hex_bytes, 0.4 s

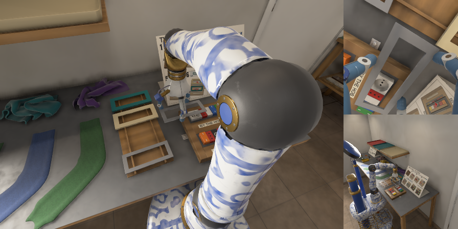R 21 447 400, 3 100 -9, -32 9 94, 103, tips 0 -51 147, 54 33 146, -54 33 146. Base. Head -16 50. Camera 535, 0 77 64, 100 0 0

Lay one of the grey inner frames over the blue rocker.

4157FB89089F83682C61F800800800800800800800800800800800800800800
